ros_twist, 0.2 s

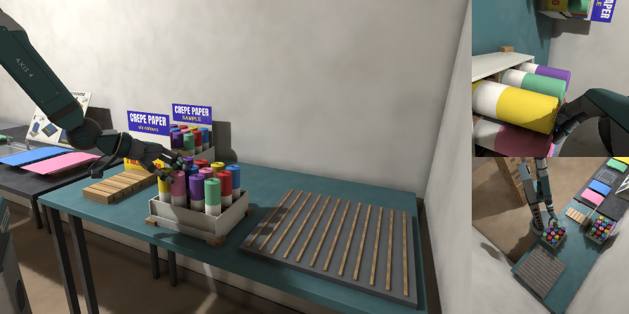R 0 -492 137, -59 -57 -57, 67 -74 5, 44, tips 15 17 125, 21 76 126, 4 76 125. Base. Camera -713 -279 432, 83 -46 -32, -48 -88 0

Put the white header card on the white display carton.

twist: {linear: {x: 0.000, y: 0.000, z: 0.015}, angular: {x: 0.00, y: 0.00, z: 0.00}}
gripper: {position: 0.044}
thumb: {thumb_x: 0.000, thumb_y: 0.000, thumb_z: 0.000}
index: {index_x: 0.000, index_y: 0.000, index_z: 0.000}
middle: {middle_x: 0.000, middle_y: 0.000, middle_z: 0.000}
cmd_vel: {linear: {x: 0.000, y: 0.000}, angular: {z: 0.00}}
